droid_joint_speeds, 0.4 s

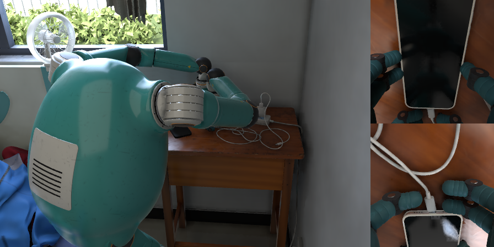R joints 79 25 -50 73 -122 96 80, 543 -39 746, -1 1 -100, -91 42 2, 21, tips 0 -20 129, 12 19 131, -12 18 130. L joints 99 30 -82 61 -93 77 25, 587 47 761, -1 0 -100, 89 -46 -1, 69, tips 0 43 145, 12 -43 146, -12 -43 146. Torso joints 420. Base. Camera -654 -791 1585, 69 53 -50, 58 -81 -5

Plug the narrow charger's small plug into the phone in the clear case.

[0.00, -0.01, 0.00, -0.01, 0.00, -0.01, 0.00, 0.90, 0.000, 0.011, -0.001, 0.000, -0.012, 0.001, 0.000, -0.012, 0.000, 0.00, 0.00, 0.00, 0.00, 0.00, 0.00, 0.00, 0.57, 0.000, 0.000, 0.000, 0.000, 0.000, 0.000, 0.000, 0.000, 0.000, 0.000, 0.000, 0.000, 0.000]
